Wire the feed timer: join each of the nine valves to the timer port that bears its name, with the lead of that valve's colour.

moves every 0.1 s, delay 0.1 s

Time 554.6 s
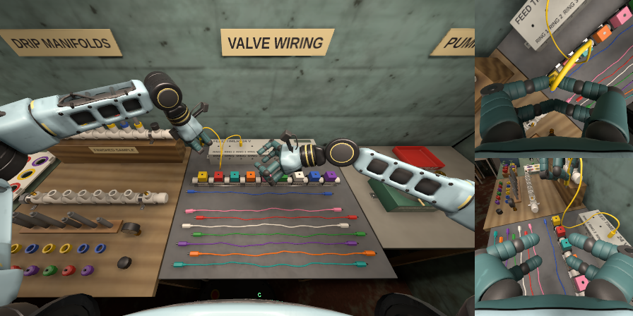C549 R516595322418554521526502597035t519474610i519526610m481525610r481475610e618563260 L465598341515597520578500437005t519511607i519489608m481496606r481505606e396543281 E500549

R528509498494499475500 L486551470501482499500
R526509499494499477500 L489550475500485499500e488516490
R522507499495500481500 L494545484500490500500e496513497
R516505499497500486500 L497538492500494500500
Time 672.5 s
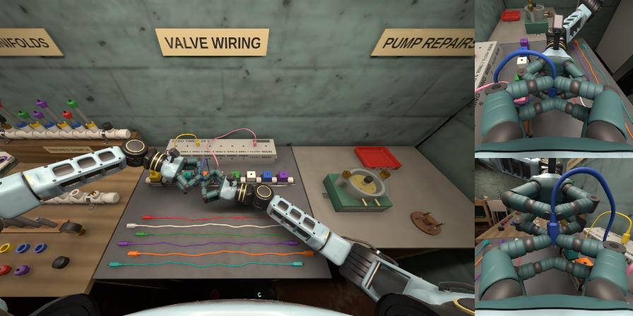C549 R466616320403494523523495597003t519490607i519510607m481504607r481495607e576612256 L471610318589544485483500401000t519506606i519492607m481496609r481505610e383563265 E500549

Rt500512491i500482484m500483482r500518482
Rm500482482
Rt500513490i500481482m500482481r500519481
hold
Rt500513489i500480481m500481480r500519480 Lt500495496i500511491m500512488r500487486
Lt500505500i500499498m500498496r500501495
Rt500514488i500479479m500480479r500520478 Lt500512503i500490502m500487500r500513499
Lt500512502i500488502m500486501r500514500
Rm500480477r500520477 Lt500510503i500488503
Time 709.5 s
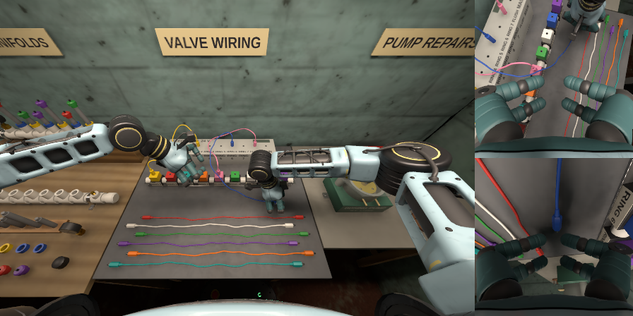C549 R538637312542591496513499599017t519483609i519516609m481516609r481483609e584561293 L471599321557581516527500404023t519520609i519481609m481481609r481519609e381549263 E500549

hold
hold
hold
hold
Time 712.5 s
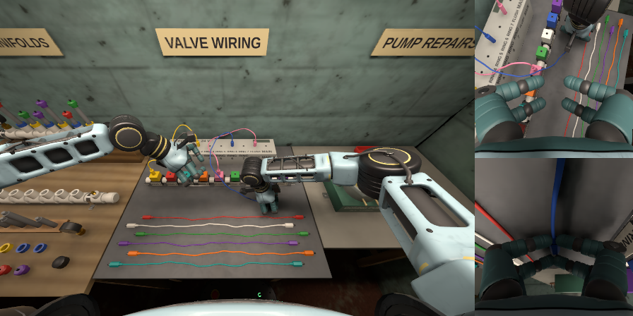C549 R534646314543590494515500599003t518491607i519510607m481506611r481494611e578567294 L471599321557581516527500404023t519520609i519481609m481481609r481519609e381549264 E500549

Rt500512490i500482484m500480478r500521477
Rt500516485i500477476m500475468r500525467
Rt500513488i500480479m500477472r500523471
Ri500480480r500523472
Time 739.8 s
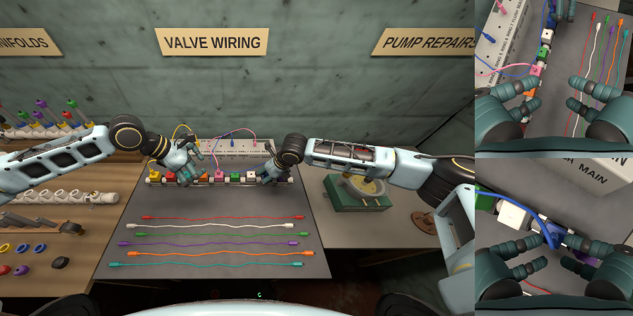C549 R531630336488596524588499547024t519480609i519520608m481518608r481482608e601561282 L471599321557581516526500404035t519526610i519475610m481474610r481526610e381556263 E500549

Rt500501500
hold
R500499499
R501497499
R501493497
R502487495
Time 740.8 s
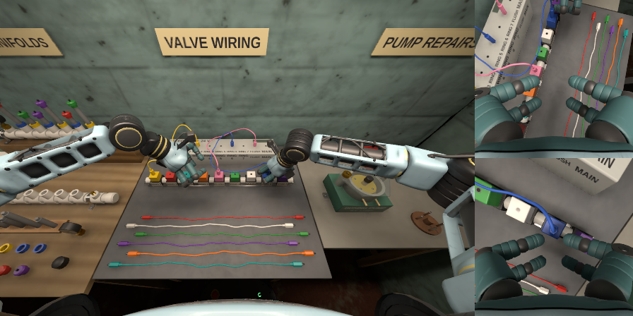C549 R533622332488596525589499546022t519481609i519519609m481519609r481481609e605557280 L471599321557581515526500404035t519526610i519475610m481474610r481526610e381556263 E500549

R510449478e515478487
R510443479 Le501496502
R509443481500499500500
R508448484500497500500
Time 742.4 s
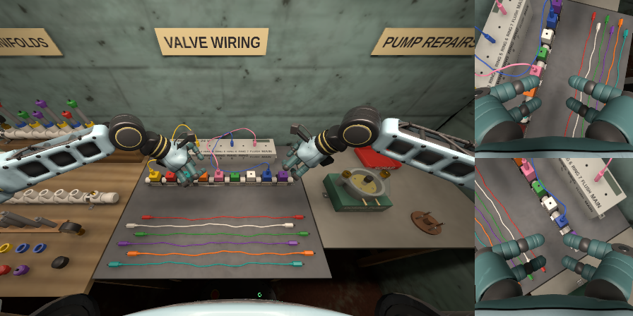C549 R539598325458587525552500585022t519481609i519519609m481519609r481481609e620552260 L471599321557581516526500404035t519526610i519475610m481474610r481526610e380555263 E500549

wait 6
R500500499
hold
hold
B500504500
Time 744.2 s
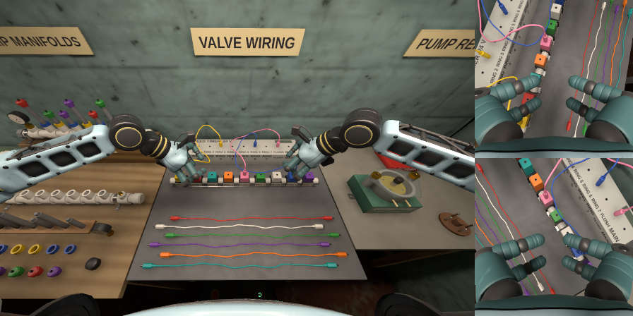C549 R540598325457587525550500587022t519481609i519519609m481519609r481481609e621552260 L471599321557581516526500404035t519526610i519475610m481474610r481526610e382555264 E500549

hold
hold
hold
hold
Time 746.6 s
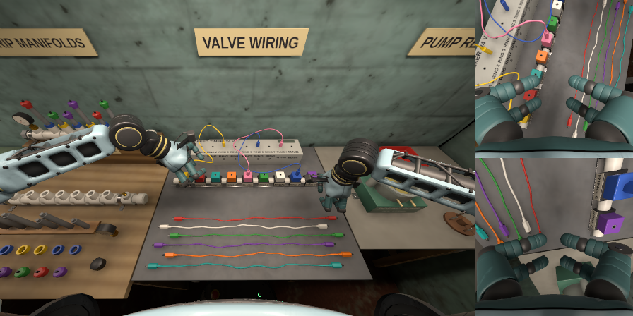C549 R576623307516599505509494599016t519484609i519516609m481516609r481484609e623555252 L471599321557581516526500404035t519526610i519475610m481474610r481526610e380555264 E500549

R529530483496489480500
R525529485496490481500e496506509
R519524488497492485500e496507508
R514518491498493488500e497505507
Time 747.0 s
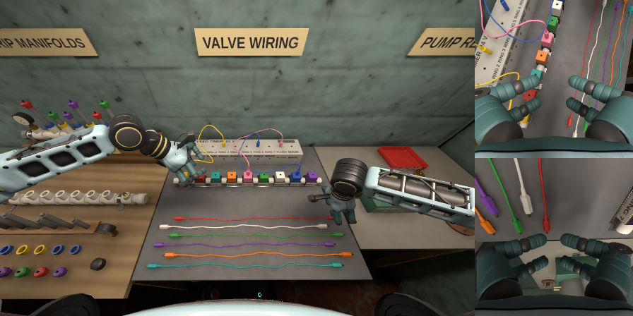C549 R586633301536593504496498600016t519484609i519516609m481516609r481484609e622558254 L471599321557581516526500404035t519526610i519475610m481474610r481526610e380555264 E500549

R508511494
hold
hold
hold
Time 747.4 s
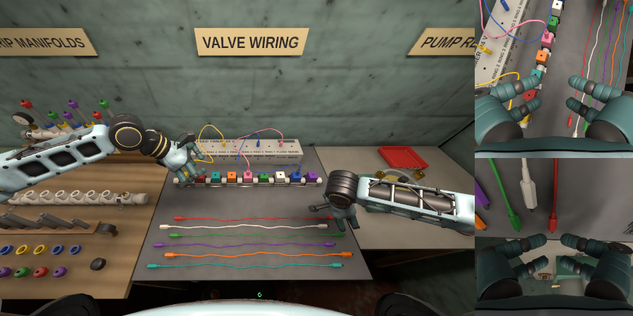C549 R589637300543590504491500600016t519484609i519516609m481516609r481484609e622558254 L471599321557581516526500404035t519526610i519475610m481474610r481526610e380555264 E500549

hold
R498504499
R495509499
R493516499499500499500
R493520500
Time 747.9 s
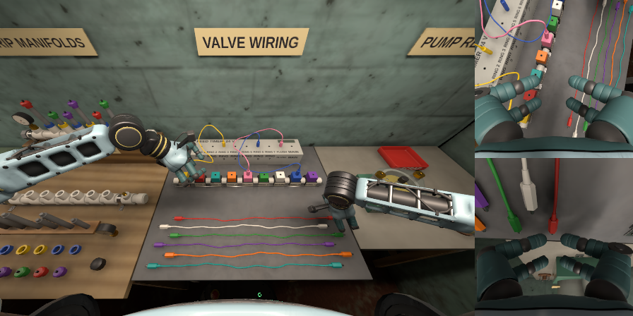C549 R588638300543590504491500600016t519484609i519516609m481516609r481484609e621560256 L471599321557581516526500404035t519526610i519475610m481474610r481526610e380555264 E500549

R494520500
R497517500500499500500
R498513499
R500509499
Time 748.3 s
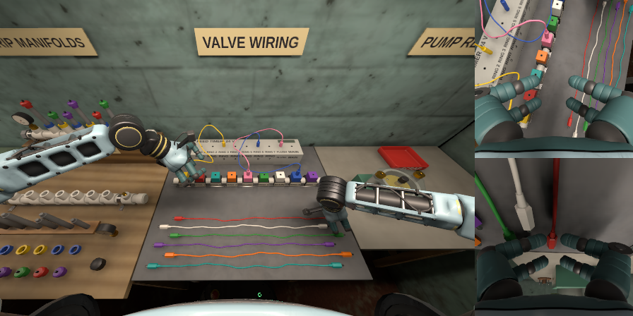C549 R587645300544590504490501600016t519484609i519516609m481516609r481484609e619562259 L471599321557581516526500404035t519526610i519475610m481474610r481526610e380555263 E500549

hold
R500505499
hold
Rt500499502i500501502
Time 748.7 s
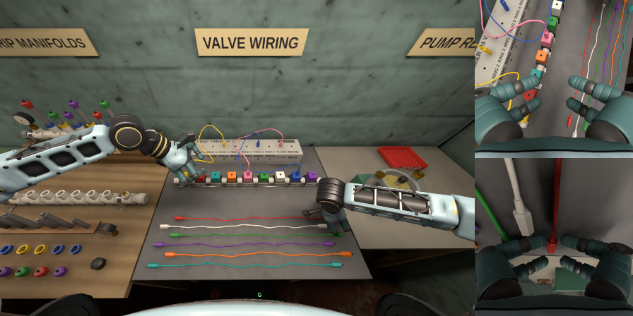C549 R587645301544590504490500599015t519484608i519516608m481516609r481484609e619562260 L471599321557581516526500404035t519526610i519475610m481474610r481526610e381555264 E500549

hold
Ri500501503
Rt500503502i500497502m500495500r500505500
hold
Rt500504501i500496501m500495500r500505500
Rt500504501i500496501m500495500r500505500
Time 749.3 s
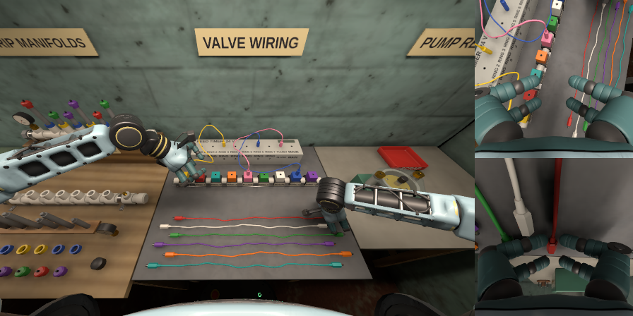C549 R587645301543590504490500599010t518487608i519513608m481513609r481488609e619562260 L471599321557581516526500404035t519526610i519475610m481474610r481526610e381555264 E500549

Rt500504501m500495500r500505500
Rt500503502i500497502m500495500r500505500
Rt500499502i500501502m500495500r500505500
Rt500498502i500502502m500495500r500505500
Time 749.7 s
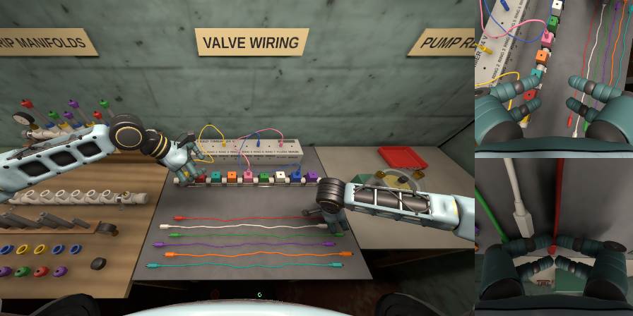C549 R587645301543590504490500599003t518491608i519510607m481508609r481493609e619562260 L471599321557581516526500404035t519526610i519475610m481474610r481526610e381555264 E500549

Rm500495500r500505500
Rm500494499r500506499
Rm500497498r500502498
Rt500506497i500491495m500488489r500512490
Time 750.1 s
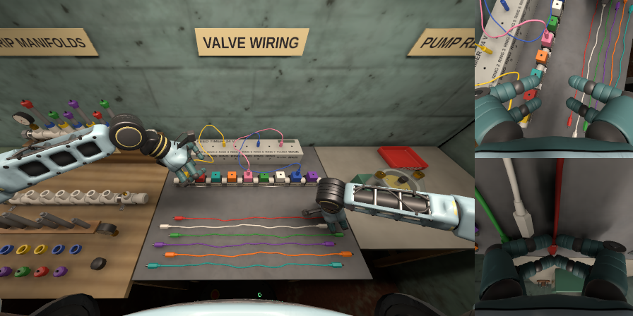C549 R587646301543590504490500599003t518491607i519510607m481506611r481495611e619562260 L471599321557581516526500404035t519526610i519475610m481474610r481526610e381555264 E500549

Rt500512491i500482485m500479477r500520478
Rt500516485i500478476m500475468r500525468
Rt500514488i500480480m500476471r500523472
Rt500513489i500481482m500477473r500522474
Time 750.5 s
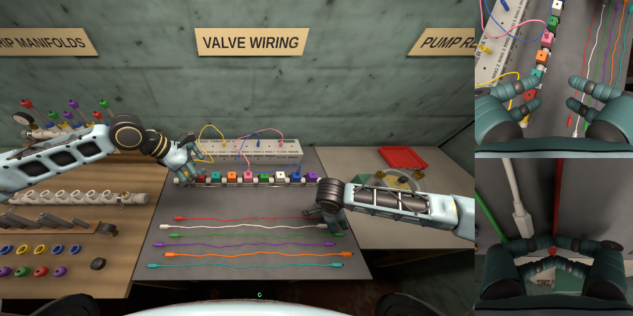C549 R587646300544590504490500599000t518493606i519507605m481505609r481496609e619562260 L471599321557581516526500404035t519526610i519475610m481474610r481526610e381555264 E500549

Rt500513488i500481481m500477472
Rr500523473
Rt500514488i500480480m500476471r500523472
hold
Lt500502502i500498502m500498502r500502502
R501499499 L502500499500500499500
R501496499 L504501498501500497500
R500488499 L507501496502500494500
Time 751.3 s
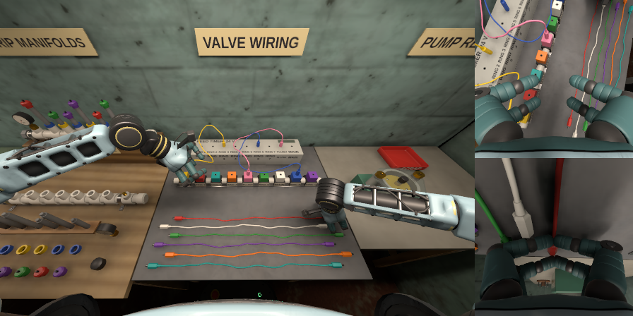C549 R587646300544590504490501599000t518493607i519506606m481505609r481496609e619562259 L471599321557580516526500404038t519527612i519473611m481473612r481527612e380555263 E500549

R499479499500500500500i500481480m500477472r500523473 L510502494502501492500
R495471499500500503500t500512490i500484484m500479477r500520478 L513502492503501489500
R491469500499500506500t500511491i500485486m500480480r500519481 L515503491503501487500
R485471501498500511500t500512490i500483484m500478477r500521478 L517504491504500485500
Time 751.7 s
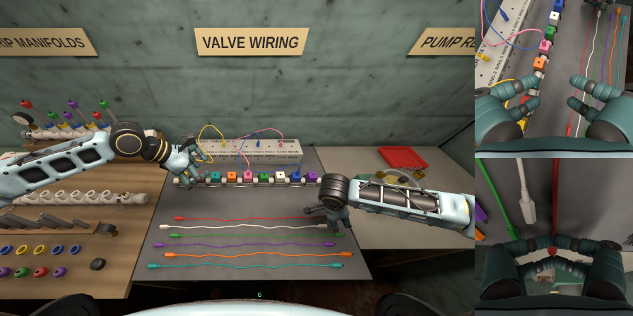C549 R585638300541591504490500599000t518492607i519506606m481505609r481496609e621560257 L475599319566573517526500403039t519528612i519473612m481473612r481528612e379557261 E500549

R480475502497500516500t500514487i500482480m500477473r500522474 L518504490504501484500
R475480502497499520500t500515486i500480478m500476470r500524471 L519504490504501484500
R472483502497499523500 L520504490504501484500
R471485502497499524500 L520505490504501483500
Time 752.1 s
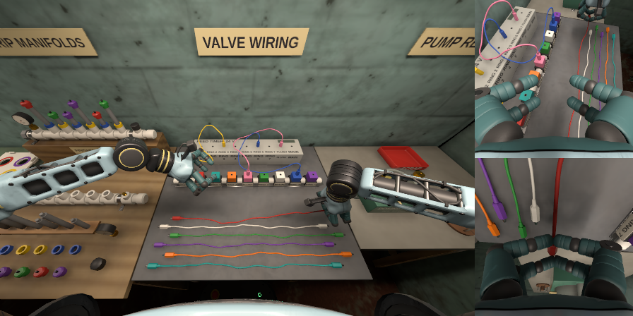C549 R578631301523597501489502599000t518492607i519506606m481505609r481496609e622557254 L481600316578560519524500403039t519528612i519473612m481473612r481528612e379560259 E500549

R470486503497499524500 L520505490504501483500
R470486503497499525500 L519505490504501483500
R469486503497499525500 L519505490504501483500
R469486503497500525500 L520505490504500484500
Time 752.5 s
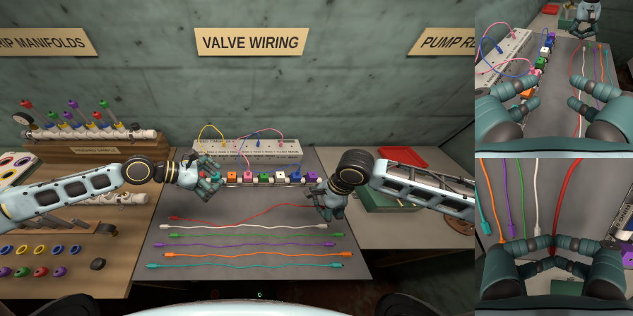C549 R567627302496600497487502599000t518492607i519506606m481505609r481496609e623556251 L488602313588544520523499403039t519528612i519473612m481473612r481528612e379565258 E500549

R469486503497500525500 L520505491504500484500
R470487503497500525500 L520505491504500484500
R470487503497499525500 L520505491504501483500
R470487503497499525500 L520505490504501483500
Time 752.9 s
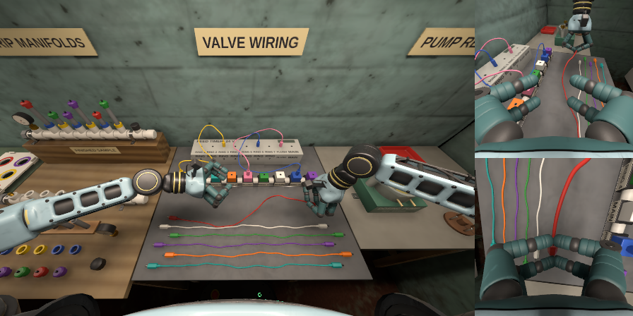C549 R557622303469595493486502599000t518493607i519506606m481505609r481496609e623556250 L495603311594527521522499402039t519528612i519473612m481473612r481528612e381574257 E500549

R470487503497499525500e499499503 L520505490504501484500
R469487503497499525500 L520504491504500485500
R469487503497499525500 L520504492504500486500
R470488503497500524500 L520503494503500488500
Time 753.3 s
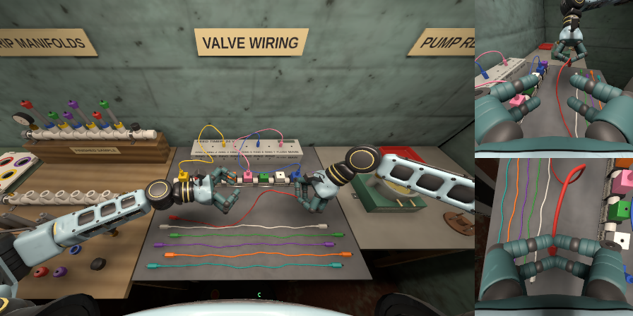C549 R546618304445583490484502599000t518493607i519506606m481505609r481496609e623556251 L502605308597509521521500402039t519528612i519473612m481473612r481528612e387588252 E500549

R469487503497500524500 L521502495502500491500
R469487503497500525500 L521501496502500494500
R469488502497499525500 L521501497
R471488503497499524500 L519500498e512507510
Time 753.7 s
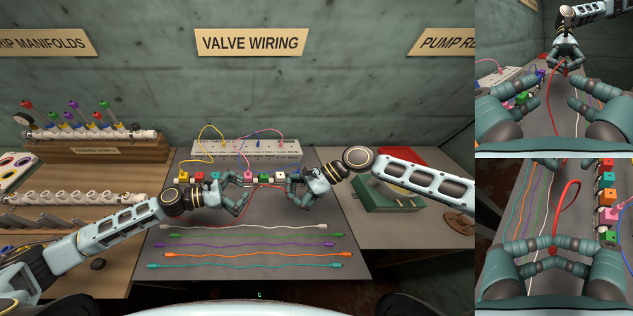C549 R536614305425565486483501599000t518493607i519506606m481505609r481496609e622559254 L508605307598501521521500402039t519528612i519473612m481473612r481528612e393596251 E500549

R473489503497500522500 L517499498e509504512
R478491502498500518500 L513499498e507502510
R483493501499500513500 L509500499e505501508
R490496500499500508500t500513488i500482481m500477474r500522475 L505500499e503501505
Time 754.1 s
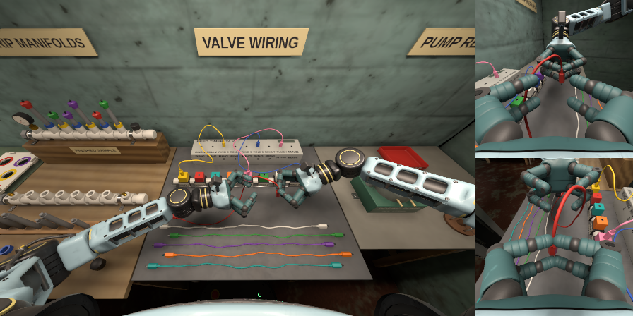C549 R528610306413547484482501598000t518493607i519506606m481505609r481496609e620562256 L513605307598500521521501402039t519528612i519473612m481473612r481528612e395597254 E500549

R495498499t500511491i500485486m500480480r500519481 Le502500503
hold
L500499499
hold
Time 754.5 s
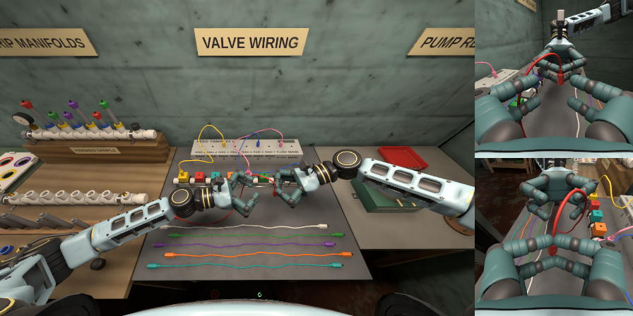C549 R527610306412544484482501598000t518492607i519507606m481505610r481496609e620563257 L514605307598500521521500402039t519528612i519473612m481473612r481528612e396597255 E500549

hold
hold
hold
L498499499
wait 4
L505504499499500499500t500492497i500508497m500508497r500491497
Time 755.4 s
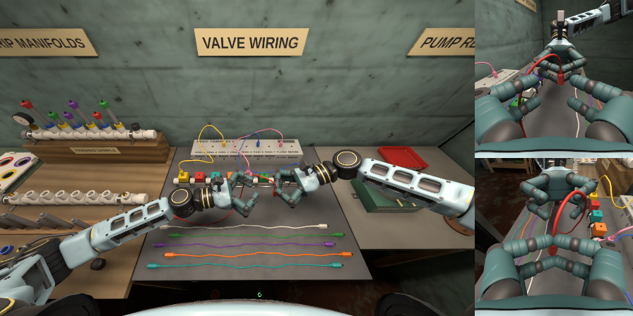C549 R527610306412544484482501598000t518492607i519507606m481505610r481496609e620563257 L514605307598500521521500402039t519528612i519473612m481473612r481528612e396597255 E500549

L512508499498501498500t500494497i500509496m500509496r500491496
L521515498497502496500t500499498i500502498m500502498r500498498
L528520498497503496500t500497499i500503499m500503499r500497499
L531522497497504496500t500492496i500509495m500510495r500490495
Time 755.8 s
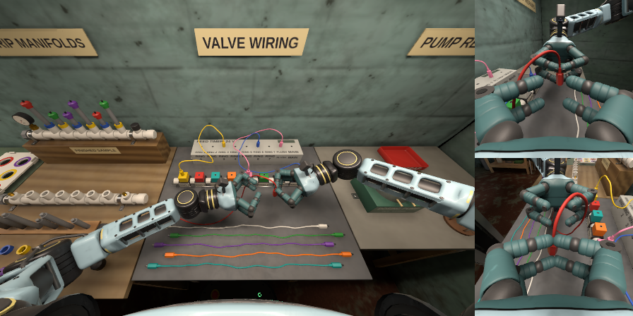C549 R527610306412544484482501598000t518492607i519507606m481505610r481496609e620563257 L519609307598498519519497402028t519523609i519478609m481478609r481522609e402602255 E500549

L531520497497503497500t500496500i500503500m500503500r500497500
L527515497498502498500t500495497i500508496m500508496r500492496
L522510498t500502502i500497502m500497502r500503502
L516506499i500497502
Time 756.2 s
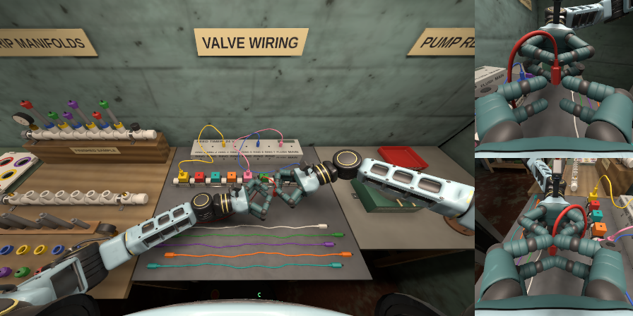C549 R527610306412544484482501598000t518492607i519507606m481505610r481496609e620563257 L529615306599495516516494401015t519517607i519485606m481485607r481515607e411608255 E500549

L510503499
L505501499
hold
L500500499
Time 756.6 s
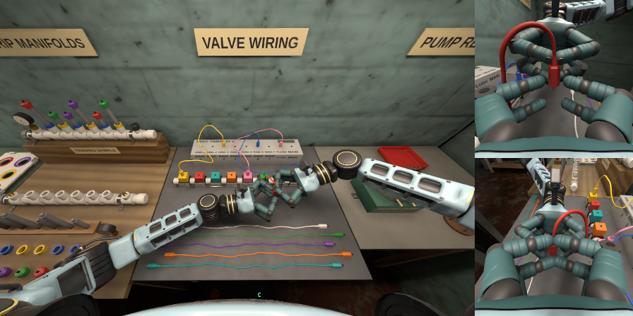C549 R527610306412544484482501598000t518492607i519507606m481505610r481496609e620563257 L531615306599495516516494401022t519519609i519481609m481481609r481518609e413609256 E500549

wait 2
Lt500495500i500505500m500505500r500495500
hold
Lt500495500i500505500r500495500
Lt500495500i500505500m500505500r500495500
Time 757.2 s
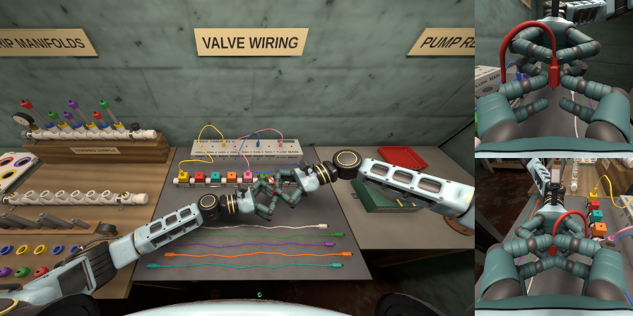C549 R527610306412544484482501598000t518492607i519507606m481505610r481496609e620563257 L532615306599495516516494401013t519514609i519485609m481485609r481514609e413609256 E500549

Lt500495500i500505500m500505500r500495500
Lt500500499i500505500m500505500r500495500
Lt500501499i500499500m500505500r500495500
Lm500505500r500495500
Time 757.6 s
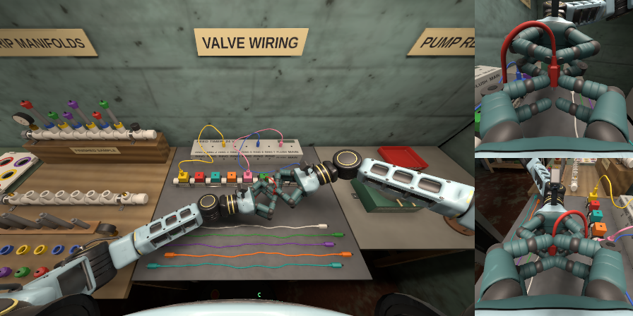C549 R527610306412544484482501598000t518492607i519507606m481505610r481496609e620563257 L531616306599495516516494401009t519513609i519488610m481491609r481509609e413609256 E500549

Lm500505500r500495500
Lm500505500r500495500
Lm500505500r500495500
Lm500506499r500494499
Lm500504498r500496498
Lt500497499i500505497m500506495r500494495
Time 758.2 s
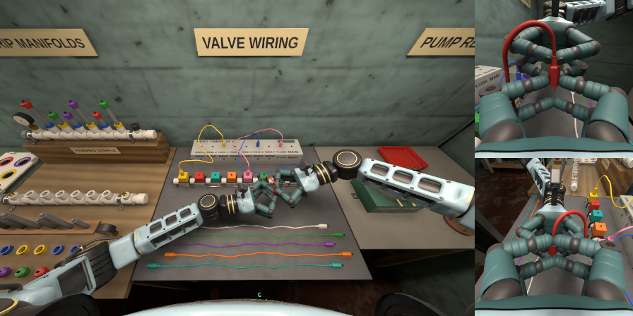C549 R527610306412544484482501598000t518492607i519507606m481505610r481496609e620563257 L531615306599495516516494401010t519513609i519487609m481494611r481506611e413609256 E500549

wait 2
Rt500509492i500487488m500482482r500517483 Lt500498499r500494495
Rt500501497i500496495m500493491r500505492
Rt500492501i500508501m500508498r500490499
Rt500489502i500512502m500514499r500485500
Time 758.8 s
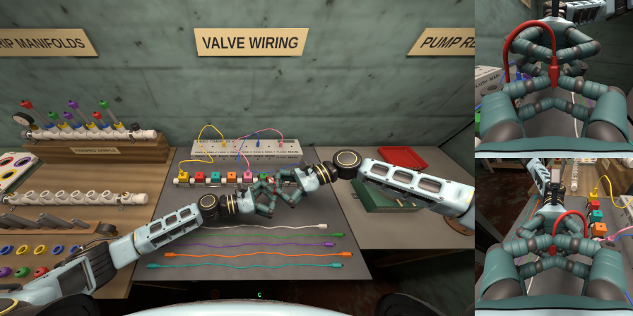C549 R527610306412544484482501598000t518491607i519507606m481506609r481495608e620563257 L531615306599495516516494401007t519512608i519489608m481494611r481505611e413609256 E500549

Rt500489503i500514504m500513501 Li500503499
Rt500494502i500509503
Ri500504501 Lt500499499i500502499m500507495r500493495
Lt500498499i500502499m500508494r500492494
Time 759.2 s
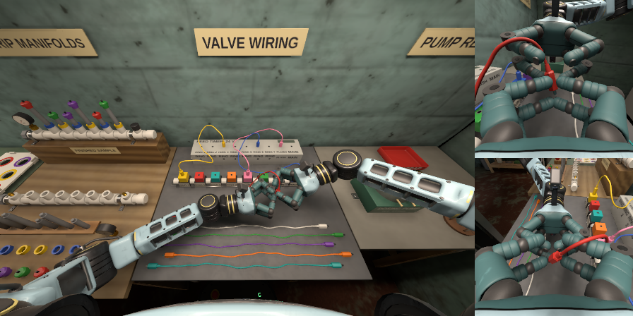C549 R527610306412544484482501598023t518480609i519520609m481518609r481482609e620563257 L531615306599495516516494401003t519510608i519491607m481494611r481505611e413609256 E500549

Ri500499500 Lt500497502i500503503m500506499r500495499
Lt500497502i500503503m500502499r500499499
Lt500497501
Lt500497498i500504497m500507493r500493493
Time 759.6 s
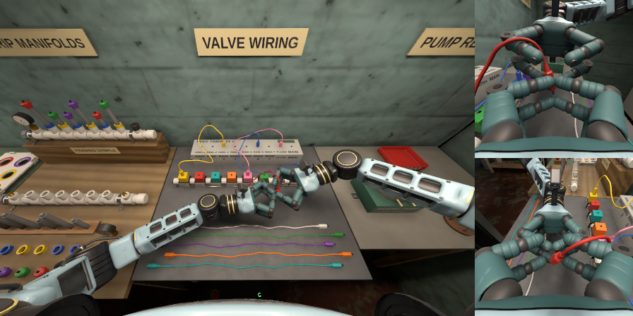C549 R527610306412544484482501598023t518480609i519519609m481519609r481481609e620563257 L532615306599495516516494401000t519508609i519494609m481494612r481506612e413609256 E500549

Lt500494495i500509492m500512489r500488489
Lt500498497i500504496m500507494r500493494
Lt500500499i500501499m500503497r500497497
Lt500501501
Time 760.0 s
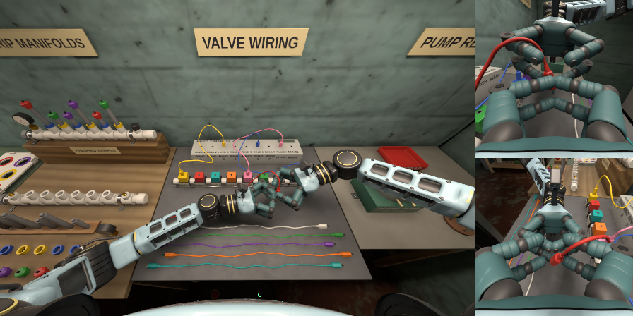C549 R527610306412544484482501598022t518480609i519519609m481519609r481481609e620563257 L532615306599495516516494401000t519507608i519495608m481494610r481506610e413609256 E500549

R500499499500500498500 L499500499499500500500t500501501i500499500m500501498r500499498
R501499499501500496500 L498501499497500501500t500505501i500494501m500494499r500505499
R502499499502500492500 L497502499493500503500t500510500i500488501m500487499r500512499
R503500500502500487500 L497503498490500504500t500511501i500487501m500486500r500514500
